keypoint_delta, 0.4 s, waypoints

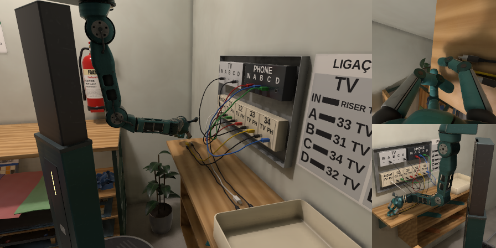R -1 448 1207, 21 72 67, -22 70 -68, 27, tips 0 30 107, 16 9 153, -15 9 152. Base. Camera 493, 0 30 95, 100 -1 0

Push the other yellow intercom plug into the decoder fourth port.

R506519508500504497501498503t500500500i500500500m500500500 B500500500
